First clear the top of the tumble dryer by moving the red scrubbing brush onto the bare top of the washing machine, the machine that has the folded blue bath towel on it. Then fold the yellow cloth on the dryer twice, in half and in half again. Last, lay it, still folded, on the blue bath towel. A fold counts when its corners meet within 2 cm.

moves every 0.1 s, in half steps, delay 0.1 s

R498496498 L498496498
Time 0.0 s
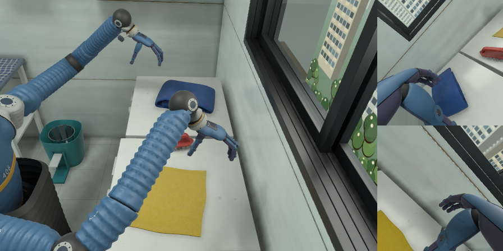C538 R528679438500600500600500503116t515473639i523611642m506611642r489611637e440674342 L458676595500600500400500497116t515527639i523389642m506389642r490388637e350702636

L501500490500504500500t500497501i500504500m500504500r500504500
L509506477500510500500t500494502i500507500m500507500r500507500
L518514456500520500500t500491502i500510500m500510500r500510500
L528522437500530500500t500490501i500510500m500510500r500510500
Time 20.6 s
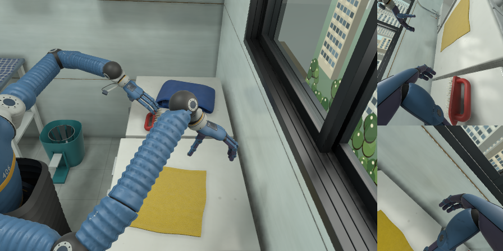C538 R528679438500600500600500503116t515473639i523611642m506611642r489611637e440674342 L456721562540588524433510573116t515550622i523365625m506365625r489364620e325697640

L496502499510534483500
L496502499510532483500
L496504499510532483500
L496504499510534483500
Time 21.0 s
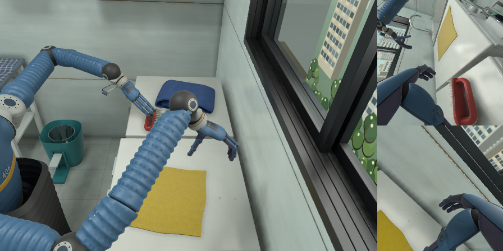C538 R528679438500600500600500503116t515473639i523611642m506611642r489611637e440674342 L457722562556580520454510588116t515550622i523365625m506365625r489364620e317693641

L496504501510534483500
L496504501512534481500e482496500
L496504499512534481500
L498502500512534483500
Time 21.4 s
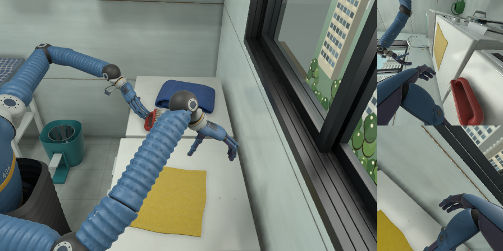C538 R528679438500600500600500503116t515473639i523611642m506611642r489611637e440674342 L457723562570571511478507597116t515550622i523365625m506365625r489364620e312691640

L498504502512532483500
L498508502510532483500
L498520502510526487500
L500532500507518491500
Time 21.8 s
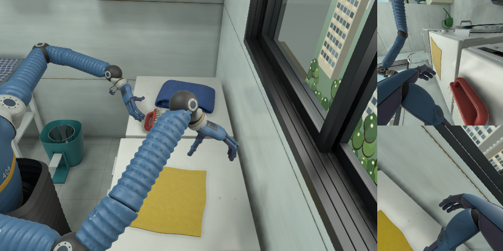C538 R528679438500600500600500503116t515473639i523611642m506611642r489611637e440674342 L457726562578562500500500600116t515550622i523365625m506365625r489364620e309690640

L500546498505510495500
L500548498
L498530498
hold
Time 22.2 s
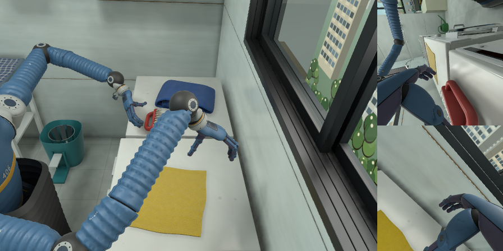C538 R528679438500600500600500503116t515473639i523611642m506611642r489611637e440674342 L458735562580560497505498600116t515550622i523365625m506365625r489364620e310690640

hold
hold
hold
L499496494500500502500t500498504i500504504m500504504r500504503
L499496490t500494506i500507506m500507506r500507506
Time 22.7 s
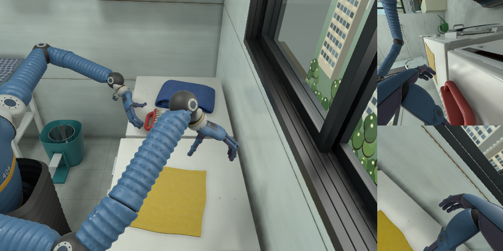C538 R528679438500600500600500503116t515473639i523611642m506611642r489611637e440674342 L458735562579561497505498600116t515547625i523368627m506368628r490367622e310691640

L500496488500498502500t500492508i500510508m500510508r500510508
L500496486500498502500t500490508i500510508m500511508r500511508
L500496486501500504500t500489507i500510508m500511507r500511508
L500496486501500504500t500489506i500511507m500510507r500510507
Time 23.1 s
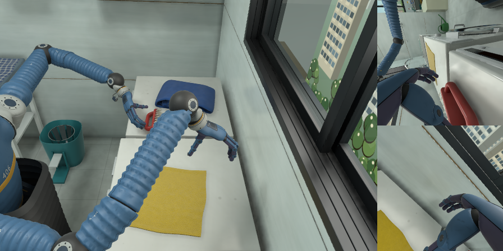C538 R528679438500600500600500503116t515473639i523611642m506611642r489611637e440674342 L458735559578563498504498600116t515537634i523379637m506380637r490379632e312692640

L500496488i500511506m500510505r500510506
L498496486500498502500i500511503m500511503r500510503
L498496486499500504500t500498501i500510501m500511501r500511501
L500496486499500504500t500496502i500510500m500510500r500511500
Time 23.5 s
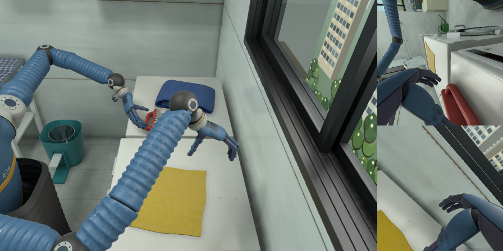C538 R528679438500600500600500503116t515473639i523611642m506611642r489611637e440674342 L458735557576564498504498600116t515529638i523394642m506394642r490393637e315693641

L500496486t500494503i500510500m500510500r500510500
L500496486502498502500t500492503i500510500m500510500r500510500
L500496488t500491502i500510500m500510500r500510500
L500496488502500502500t500491501i500510500m500510500r500510500
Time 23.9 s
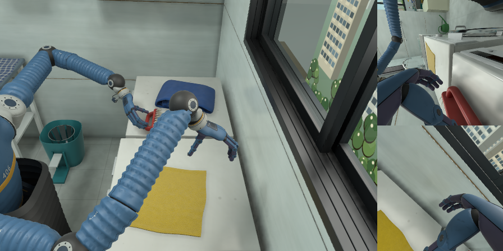C538 R528679438500600500600500503116t515473639i523611642m506611642r489611637e440674342 L458735555575566499503498600097t515519641i523407642m506408642r490407637e317694641

L500498486499500504500t499493502i500511500m500511500r500510500
L500496486t499491500i500511500m500511500r500510500
L500496486500498502500t500491500i500510500m500511500r500511500
L498496486502498502500t500489499m500506500r500510500
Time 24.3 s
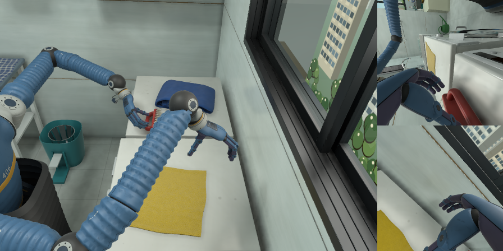C538 R528679438500600500600500503116t515473639i523611642m506611642r489611637e440674342 L459735552574567499502498600073t515510642i523422642m506422642r490421637e319696641

L500496488501500504500t500489500i500505500m500505500r500505500
L500496488t500491501i500504500m500504500r500503500
L500496486500500502500t500491501
L500496486500498502500i500502500
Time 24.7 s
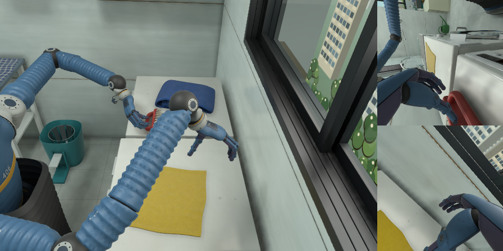C538 R528679438500600500600500503116t515473639i523611642m506611642r489611637e440674342 L459736550572569500502498600052t515495643i523428642m506428642r490427637e322697640

L500496486501498504500t500495501
L500496488t500499500
L500496488500500502500t500494501i500503500m500501500
L499496490500500502500t500499500i500499500m501500500
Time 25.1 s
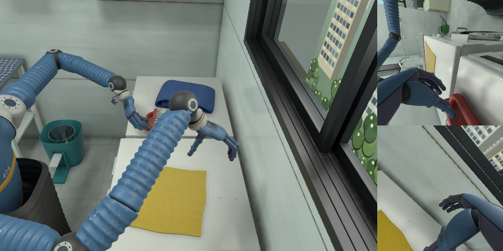C538 R528679438500600500600500503116t515473639i523611642m506611642r489611637e440674342 L459736548571571501501497600047t515491644i523429642m506429642r490427637e325699640

Lt500499500i499500500
Lt500500499i500499500m500499500
Lt500499500
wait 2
L504504497
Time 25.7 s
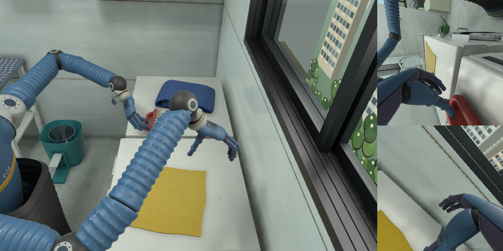C538 R528679438500600500600500503116t515473639i523611642m506611642r489611637e440674342 L459736547570571501501497600046t515489644i523429642m506428642r490427637e326699640

L512512498
L516518498
L516518498500500502500
L514516498
